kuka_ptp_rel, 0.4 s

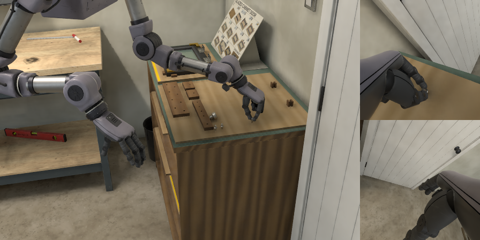R joints -42 14 136 0 -58 8, 257 -318 173, -1 -10 -100, 100 5 -2, 96, tips 15 -12 123, 26 105 124, 5 106 125, -16 106 122, -40 102 103. L joints 9 -5 72 -6 -44 2, 533 231 37, 1 0 -100, -100 0 -1, 0, tips 15 -37 124, 21 -54 126, 5 -44 70, -11 -40 63, -27 -38 57. Torso joints 678. Base. Camera 752 -1152 843, -31 81 -51, 94 33 -4

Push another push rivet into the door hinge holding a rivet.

R: PTP_REL {A1 0.00, A2 -0.06, A3 0.00, A4 -0.01, A5 0.00, A6 -0.05}
L: PTP_REL {A1 -1.24, A2 -0.13, A3 6.47, A4 0.01, A5 -5.22, A6 -0.16}
L: SET_middle({middle_x 0.0, middle_y 0.0, middle_z -1.2})
L: SET_ring({ring_x -0.1, ring_y -1.0, ring_z -1.3})
L: SET_little({little_x 0.0, little_y -1.0, little_z -0.9})
